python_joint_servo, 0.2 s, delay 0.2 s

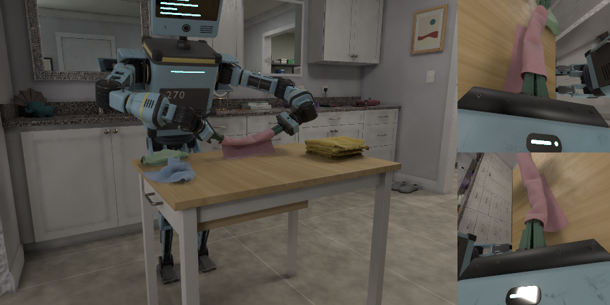R joints 96 29 -92 82 139 -50 127, 491 11 844, -25 85 -47, 88 0 -47, 2. L joints 92 54 -85 75 144 -77 108, 493 248 845, -25 -85 -47, -89 0 47, 3. Torso joints 405. Base. Camera 1614 -535 1017, -87 45 -18, 46 89 -1
right.servo_j([1.675, 0.513, -1.603, 1.424, 2.419, -0.869, 2.211])
right.gripper.move(0.002)
left.servo_j([1.606, 0.941, -1.487, 1.301, 2.516, -1.338, 1.880])
left.gripper.move(0.003)
torso.move(0.405)
base.move(0.000, 0.000, 0.000)

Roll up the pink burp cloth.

right.servo_j([1.638, 0.536, -1.618, 1.483, 2.392, -0.817, 2.210])
right.gripper.move(0.000)
left.servo_j([1.555, 0.981, -1.488, 1.364, 2.509, -1.296, 1.854])
left.gripper.move(0.005)
